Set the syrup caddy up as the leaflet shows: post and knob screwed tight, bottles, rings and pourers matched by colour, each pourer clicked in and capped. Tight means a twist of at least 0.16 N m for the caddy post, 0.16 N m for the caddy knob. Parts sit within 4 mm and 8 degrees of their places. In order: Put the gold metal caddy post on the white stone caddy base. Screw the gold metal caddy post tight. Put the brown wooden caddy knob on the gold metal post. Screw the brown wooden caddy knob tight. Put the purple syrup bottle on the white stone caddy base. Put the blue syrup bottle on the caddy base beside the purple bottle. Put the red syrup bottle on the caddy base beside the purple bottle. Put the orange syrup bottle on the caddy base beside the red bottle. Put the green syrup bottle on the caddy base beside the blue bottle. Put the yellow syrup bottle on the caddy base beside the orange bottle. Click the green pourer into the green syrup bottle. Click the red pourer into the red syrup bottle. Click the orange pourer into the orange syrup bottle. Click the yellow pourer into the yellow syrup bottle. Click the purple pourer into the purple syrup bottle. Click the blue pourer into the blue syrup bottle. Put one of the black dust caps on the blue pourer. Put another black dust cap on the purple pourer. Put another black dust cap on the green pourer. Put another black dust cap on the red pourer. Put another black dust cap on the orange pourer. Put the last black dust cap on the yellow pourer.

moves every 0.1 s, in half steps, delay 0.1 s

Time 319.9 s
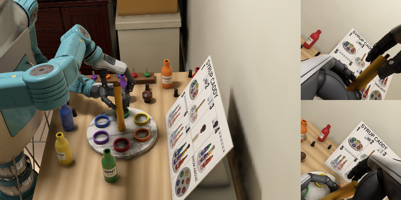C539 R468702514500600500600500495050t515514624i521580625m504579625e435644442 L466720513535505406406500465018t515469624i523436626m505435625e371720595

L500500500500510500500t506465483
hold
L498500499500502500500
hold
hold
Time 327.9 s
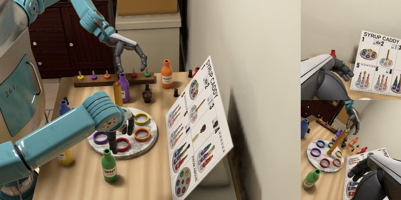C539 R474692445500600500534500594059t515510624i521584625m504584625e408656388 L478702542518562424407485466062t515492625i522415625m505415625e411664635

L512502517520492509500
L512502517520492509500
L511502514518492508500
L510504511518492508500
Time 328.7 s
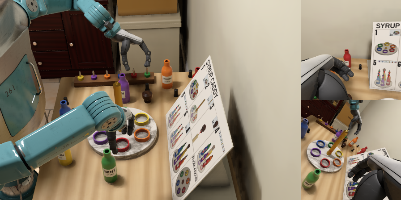C539 R474692445500600500534500594059t515510624i521584625m504584625e408656388 L483705549516582446413486452063t515492625i522414625m505414625e419676628

L507510503516494508500
L507512503516494508500
L508512506516492508500
L508510506518492508500
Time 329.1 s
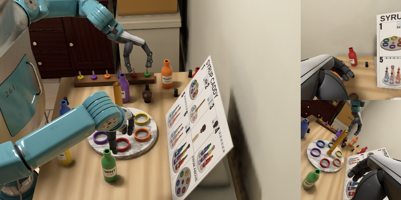C539 R474692445500600500534500594059t515510624i521584625m504584625e408656388 L484707550514589456417487446063t515492625i522414625m505414625e425681623

L509510504518494508500
L509510504517494506500
L508512506517492506500
L506512505516492508500
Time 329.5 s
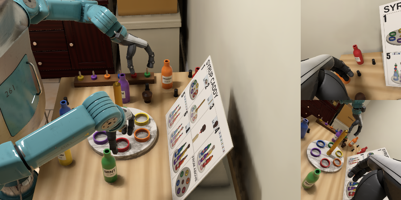C539 R474692445500600500534500594059t515510624i521584625m504584625e408656388 L486710552511594469420490441063t515492625i522414625m505414625e431685617

L506512505516494508500
L507512503516494508500
L507512503516494508500e525494479
L506512505516492508500e527484484
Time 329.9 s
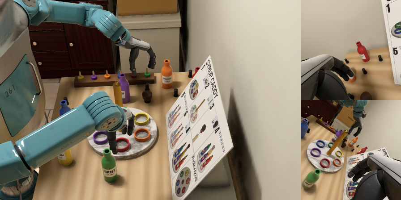C539 R474692445500600500534500594059t515510624i521584625m504584625e408656388 L487713553507598481424493436063t515492625i522414625m505414625e436686611

L508512506516492508500e525482483
L508512506516494508500e526474486
L508514506516494508500e527466490
L506528505513494506500e519474491
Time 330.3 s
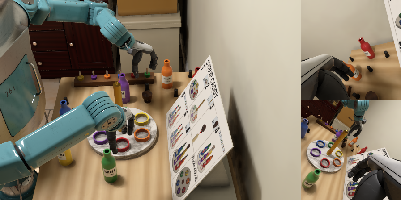C539 R474692445500600500534500594059t515510624i521584625m504584625e408656388 L489716555501600495428497431063t515492625i522414625m505414625e443680607

L505542503509496504500e510488493
L504550502
L502548501502500501500
L498544499
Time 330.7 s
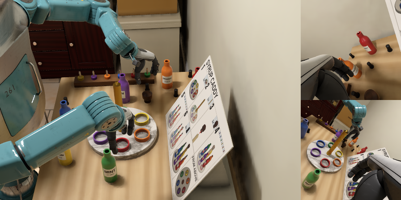C539 R474692445500600500534500594059t515510624i521584625m504584625e408656388 L490724556499600499429499429063t515492625i522414625m505414625e444679606

L498536499
L498526499
L500516500
hold
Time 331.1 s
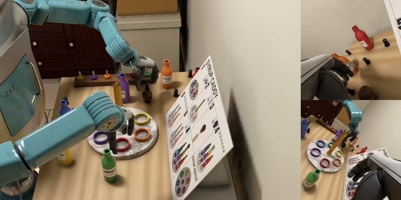C539 R474692445500600500534500594059t515510624i521584625m504584625e408656388 L490732556499600499429499429063t515492625i522414625m505414625e442683606

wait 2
Lt500501500i500498500
Lt500505500i500494501m500496500
Lt500512500i501490501m501490501
Lt500517499i502485499m501484500
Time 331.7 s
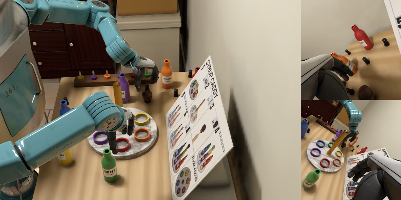C539 R474692445500600500534500594059t515510624i521584625m504584625e408656388 L490732556499600499429499429069t515495625i522410626m505412625e442683606

Lt500515498i502489499m502484500
Li501492499
Lt500504499i501495499
hold
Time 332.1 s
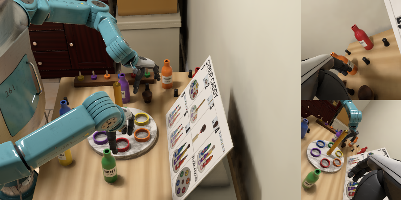C539 R474692445500600500534500594059t515510624i521584625m504584625e408656388 L490732556499600499429499429096t515511623i524395625m507394626e442683606

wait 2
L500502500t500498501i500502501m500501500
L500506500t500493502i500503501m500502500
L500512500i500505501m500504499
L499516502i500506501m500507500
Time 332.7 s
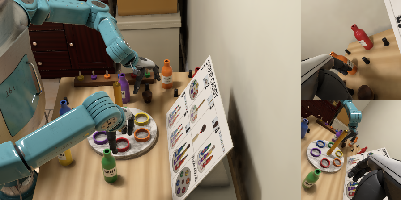C539 R474692445500600500534500594059t515510624i521584625m504584625e408656388 L490732556499600499429499429096t515509624i524396625m507395626e442683606

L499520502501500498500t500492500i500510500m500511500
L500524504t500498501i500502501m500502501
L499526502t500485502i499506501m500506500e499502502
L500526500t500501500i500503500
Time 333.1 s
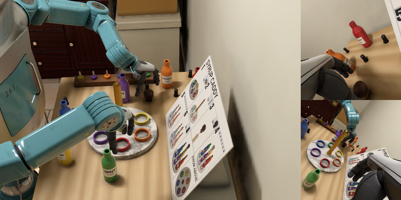C539 R474692445500600500534500594059t515510624i521584625m504584625e408656388 L490737556500600500429500429084t515502626i524403626m506403626e441685606

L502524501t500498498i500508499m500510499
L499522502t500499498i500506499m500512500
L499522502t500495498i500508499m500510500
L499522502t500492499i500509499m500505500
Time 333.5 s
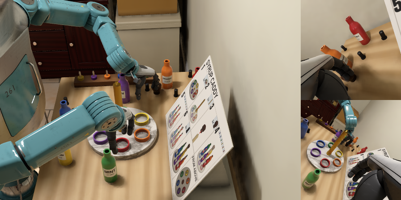C539 R474692445500600500534500594059t515510624i521584625m504584625e408656388 L490742557500600500429500429068t515496625i524412626m506415625e441686605

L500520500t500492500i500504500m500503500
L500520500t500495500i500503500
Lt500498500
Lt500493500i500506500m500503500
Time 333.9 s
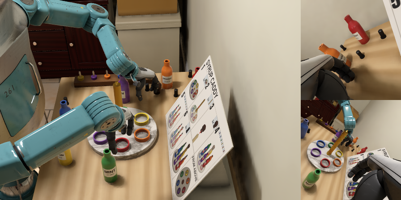C539 R474692444500600500534500594059t515510624i521584625m504584625e408656388 L490744556502600501429502429053t515488624i524418625m506422624e441687605

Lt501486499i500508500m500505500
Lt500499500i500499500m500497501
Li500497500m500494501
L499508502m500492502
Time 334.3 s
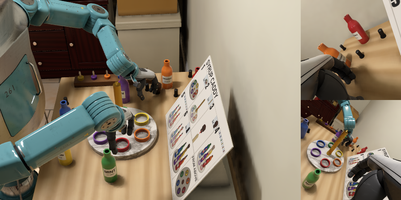C539 R474692445500600500534500594059t515510624i521584625m504584625e408656388 L490744556502600501429502429042t516481624i524423625m506425624e441687605

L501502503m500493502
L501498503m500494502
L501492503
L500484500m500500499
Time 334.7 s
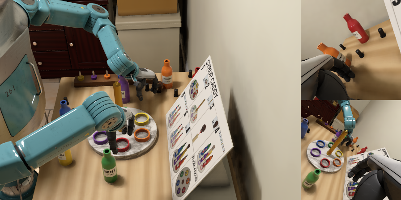C539 R475692445500600500534500594059t515510624i521584625m504584625e408656388 L490744557500600500429500429052t515486624i524420625m507417626e441687605

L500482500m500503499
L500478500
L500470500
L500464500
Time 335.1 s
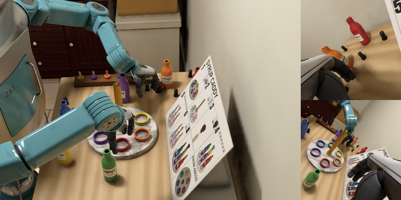C539 R474692445500600500534500594059t515510624i521584625m504584625e408656388 L490740557500600500429500429052t515486624i524420625m506419625e441686606

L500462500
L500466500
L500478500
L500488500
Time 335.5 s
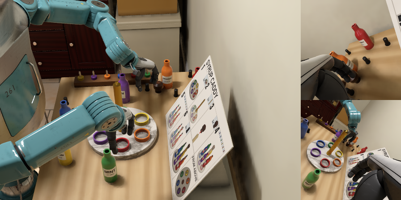C539 R474692445500600500534500594059t515510624i521584625m504584625e408656388 L490732557500600500429500429052t515486624i524420625m506419625e442683606

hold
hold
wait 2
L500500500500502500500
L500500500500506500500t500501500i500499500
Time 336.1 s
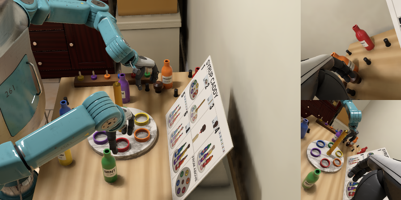C539 R474692445500600500534500594059t515510624i521584625m504584625e408656388 L490731557500600500429500429052t515486624i524420625m506419625e442683606

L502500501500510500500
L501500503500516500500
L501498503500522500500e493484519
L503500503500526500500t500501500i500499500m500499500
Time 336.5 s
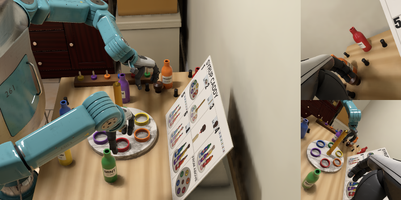C539 R474692445500600500534500594059t515510624i521584625m504584625e408656388 L490731557500600500423500436053t515487624i524420625m506419625e441682608

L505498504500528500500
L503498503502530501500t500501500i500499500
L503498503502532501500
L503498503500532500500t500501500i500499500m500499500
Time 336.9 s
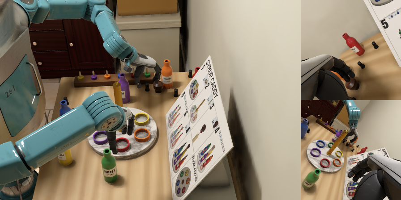C539 R474692445500600500534500594059t515510624i521584625m504584625e408656388 L490731558500600501411500454054t515488624i524419625m507419625e439679613

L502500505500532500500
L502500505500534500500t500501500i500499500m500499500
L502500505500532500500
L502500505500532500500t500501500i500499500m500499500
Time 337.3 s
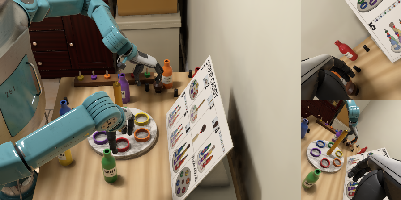C539 R474692445500600500534500594059t515510624i521584625m504584625e408656388 L491731559500600501403500477056t515488624i524418625m507418625e435675618

L503500503500532500500t500501500
L505498504500532500500t500501500i500499500m500499500
L505498504500532500500t500501500
L505498504500532500500t500501500i500499500m500499500
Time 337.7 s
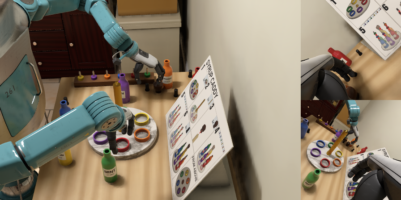C539 R474692445500600500534500594059t515510624i521584625m504584625e408656388 L491731560500600502400500501057t515489624i524417625m507417625e431672622

L503498503500532500500t500501500
L503498503502532501500t500501500i500499500m500499500
L504500506502530501500t500501500
L505502509500528500500t500501500i500499500m500499500
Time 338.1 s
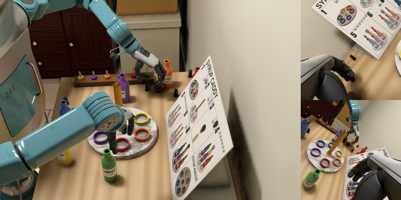C539 R474692445500600500534500594059t515510624i521584625m504584625e408656388 L492730561500600503403500524059t515490624i524416625m507416625e428669625

L506502511501528498500
L509502515503526499500t500501500i500499500
L510504516503524499500
L510504516503524499500t500501500i500499500m500499500
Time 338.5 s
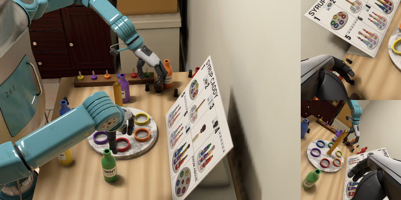C539 R474692445500600500534500594059t515510624i521584625m504584625e408656388 L494731564502600504410500543060t515491624i524415625m507415625e426667627

L510504516501524498500
L510504516501524498500t500501500
L510506516503522497500e502490501
L511506514503522497500i500499500m500499500
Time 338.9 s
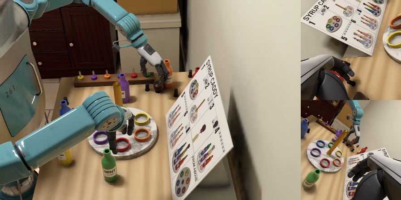C539 R474692445500600500534500594059t515510624i521584625m504584625e408656388 L496732567504600505419500558062t515492624i524415625m507415625e425666628

L513504515503524499500
L510504516503524499500
L507504514503522499500
L506504511503518499500t500501500
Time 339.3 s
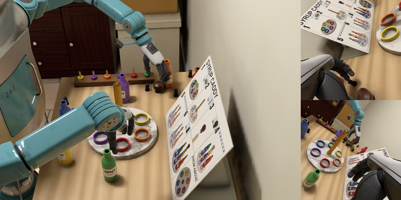C539 R474692445500600500534500594059t515510624i521584625m504584625e408656388 L498733570506600506430500571063t515492624i524414625m507414625e426665628

L506502507501512498500
L503502503500508500500
hold
hold
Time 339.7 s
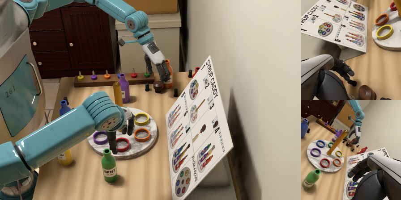C539 R474692445500600500534500594059t515510624i521584625m504584625e408656388 L499733572507600506436500577063t515492624i524414625m507414625e426665628

hold
L502504501
L501510503
L501522503
L503530503
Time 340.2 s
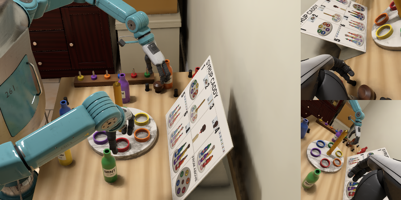C539 R474692445500600500534500594059t515510624i521584625m504584625e408656388 L499734572507600506436500577063t515492624i524414625m507414625e426665627

L502536505
L502534505t500499500i500501500
L501530503m500501500
L502522501m499500500
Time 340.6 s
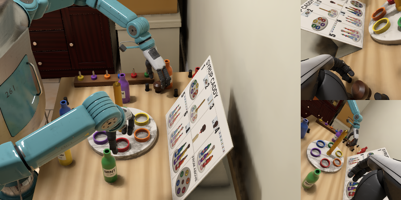C539 R474692445500600500534500594059t515510624i521584625m504584625e408656388 L500741573507600506436499577063t515492624i524414625m507414625e427668626

L501516498t500495500i500502500m500502500
L500512500t500499500i500501500m500501500
hold
L500502500
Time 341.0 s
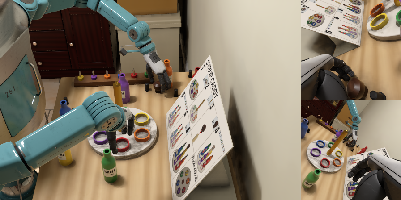C539 R474692445500600500534500594059t515510624i521584625m504584625e408656388 L500745573507600506436499577059t515489624i524416625m506415625e428669625

hold
Lt500495500i500505500m500505500
hold
Li500505500m500505500
Lt501500500i500501500m500501500
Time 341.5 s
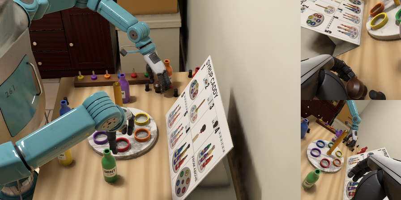C539 R474692445500600500534500594059t515510624i521584625m504584625e408656388 L500745573507600506436499577053t515487624i524419625m506419625e428670625

Lt500496500i500502500m500502500
Lt500499500i500502500m500502500
Lt500497500
Lt500491499i500505500m500505499
Lt500496500m500505500
Lt500496500i500505500m500505500
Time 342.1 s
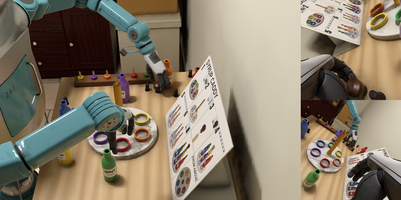C539 R474692445500600500534500594059t515510624i521584625m504584625e408656388 L500745573507600506436499577041t515480624i524425625m506424625e428670625

Lt500497500i500505500m500504500
Li500505500m500505500
Lt500501500i500499500m500505500
Lt500499500i500501500m500499500
Lt500493499i499504499m500501499
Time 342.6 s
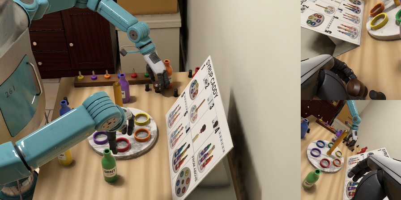C539 R474692445500600500534500594059t515510624i521584625m504584625e408656388 L500745573507600506436500577037t515480624i524428626m506430626e428670625

Lt501487498i499507499m500503499
Lt501490498i499505499m500504499
Lt501490498i499506499m500504499
hold
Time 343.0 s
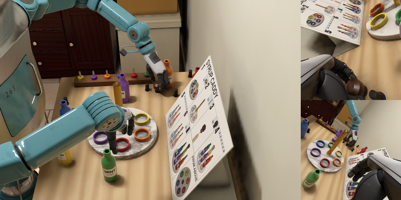C539 R474692445500600500534500594059t515510624i521584625m504584625e408656388 L500745573507600506436499577034t515478624i524428626m506429625e428670625

hold
L499496497
L497490497
L497482497
L495474496
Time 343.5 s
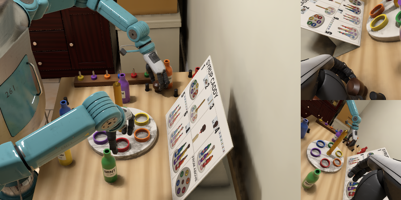C539 R474692445500600500534500594059t515510624i521584625m504584625e408656388 L499743572507600506436499577034t515478624i524428626m506429625e427669626

L493468492
L491464491500498500500
L492456490500492500500
L491450485500486500500
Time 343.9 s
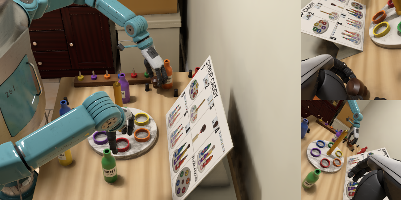C539 R474692445500600500534500594059t515510624i521584625m504584625e408656388 L498737571507600506435500576034t515478624i524428626m506429625e426667627

L491440481500480500500
L490432473500476500500
L488428473500472500500t501489498i500507499m500505499
L487428472500472500500t501487497i500508498m500506498
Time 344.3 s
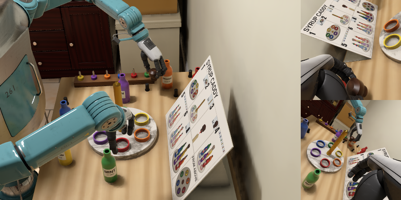C539 R474692445500600500534500594059t515510624i521584625m504584625e408656388 L496724566506600508424500565034t515478624i524428626m506429625e425663629

L486428469500472500500t501486497i499509498
L486430469500472500500
L487434470499472502500e524486487
L487440472499472502500
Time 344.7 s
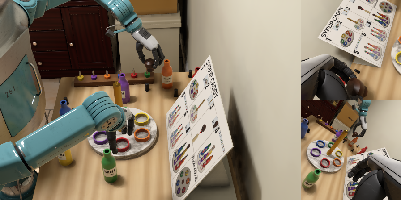C539 R474692445500600500534500594059t515510624i521584625m504584625e408656388 L493709560505600509412500548033t515478624i524429625m506430625e427661628

L486448474500472500500
L486458474500474500500
L486466474500476500500
L484474473502476501500
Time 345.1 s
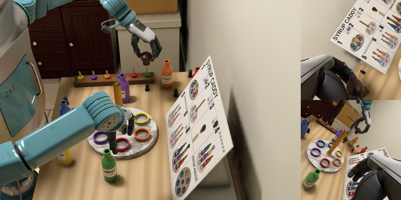C539 R474692445500600500534500594059t515510624i521584625m504584625e408656388 L490698554503600509404500529033t515478624i524429625m506430625e433659624

L485482471502476501500
L485486471500476500500
L487486472500476500500
L486484474500476500500
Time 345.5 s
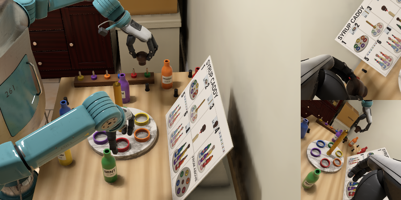C539 R474692445500600500534500594059t515510624i521584625m504584625e408656388 L486694548501600509401500512033t515478624i524429625m506430625e440660617

L484486473500476500500
L482486472500476500500
L483486470500476500500e535484457
L485488471502476501500e534472456
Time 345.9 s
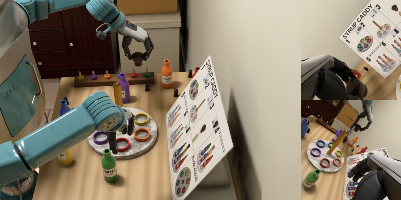C539 R474692445500600500534500594059t515510624i521584625m504584625e408656388 L483691542499600509400500494033t515478624i524429625m506430625e447660609

L487486472502476501500e529470456
L484486473499476502500e526468457
L484488473499476502500e524462458
L486490474500476500500e519452458
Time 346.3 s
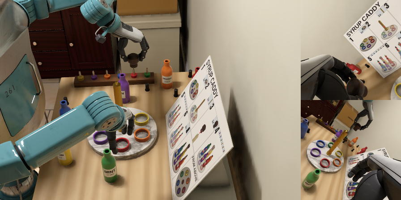C539 R474692445500600500534500594059t515510624i521584625m504584625e408656388 L479689536497600509403499476033t515478624i524429625m506430625e454654600

L486486474500476500500e515442458
L484486473500476500500e512442455
L486486474500476500500e508444453
L486484474500476500500e506446454
